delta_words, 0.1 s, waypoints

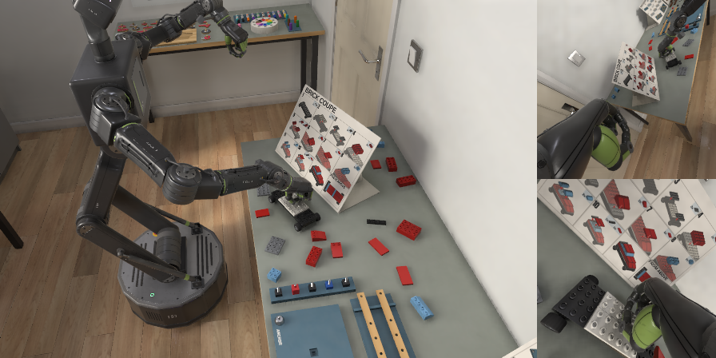R 56 1027 992, 8 99 -7, 82 -3 57, 0, tips 18 41 103, 20 52 104, 7 44 64, -10 41 57, -22 41 52. L -161 736 1529, 1 100 0, -85 1 53, 0, tips 17 -42 106, 20 -51 108, 7 -45 64, -10 -42 57, -21 -42 52. Base. Camera 1061, -3 68 74, 100 5 0

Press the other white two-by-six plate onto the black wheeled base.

R right 4 down 4 near 1 tipaway 0t501505498i500496499m500500500r500500500l500500500 L right 4 down 1 near 1 tipaway 0t504480485i504518486m500500500r500500500l500500500 B500500500
